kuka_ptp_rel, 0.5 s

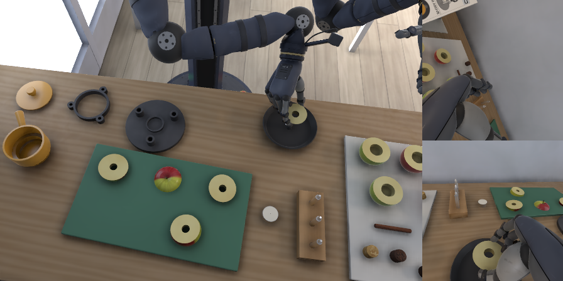R joints 52 -16 -90 85 3 -109 139, 447 198 82, 38 33 -86, 73 -68 7, 33, tips 14 13 124, 15 76 126, 6 44 69, -10 41 61, -21 40 55. L joints 8 22 45 126 69 -83 81, 477 371 322, 58 -82 -1, -75 -53 39, 96, tips 15 12 123, 21 -106 124, 4 -106 125, -13 -107 122, -28 -104 102. Torso joints 760. Camera 868 -56 797, -44 5 -90, 5 100 3

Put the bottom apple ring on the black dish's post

R: PTP_REL {A1 1.10, A2 -0.30, A3 -6.93, A4 -4.03, A5 4.03, A6 4.46, A7 6.95}
R: GRIP(17.5)
L: PTP_REL {A1 -0.10, A2 -0.11, A3 0.03, A4 -0.01, A5 0.01, A6 0.06, A7 -0.16}
SET_torso({t1 0.9})
